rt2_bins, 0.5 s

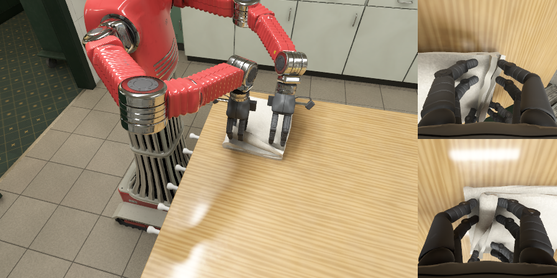R 432 -217 942, 0 -1 -100, -1 100 -1, 33, tips 18 -25 147, 18 24 146, -18 24 146, -18 -24 147. L 564 -223 947, 1 -44 -90, 1 -90 44, 34, tips 18 25 147, 18 -25 147, -18 -25 146, -18 25 147. Camera 550 -923 1641, -21 67 -72, 96 27 -3

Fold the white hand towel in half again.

0 128 106 162 128 128 128 158 128 125 128 128 132 128 128 132 128 128 124 128 128 113 164 128 128 128 159 128 131 128 128 126 128 128 125 128 128 131 128
